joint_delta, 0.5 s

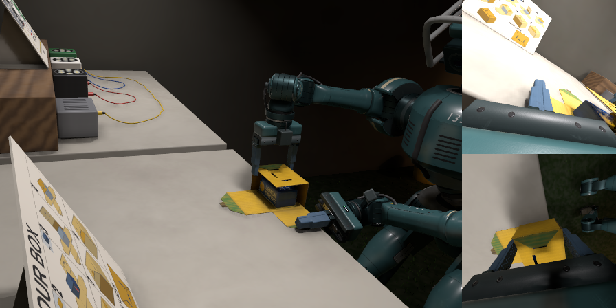R joints 95 19 -80 72 91 -102 -37, 540 -92 65, 0 0 -100, -100 0 0, 89. L joints 79 32 -109 113 -21 -86 -52, 563 97 20, 100 0 0, 0 -94 33, 0. Torso joints 255. Base. Camera 1059 760 474, -40 -85 -36, -92 39 9

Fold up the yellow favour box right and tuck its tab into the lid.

R500500500499501499500498 L532477455490520485359502 B500500500
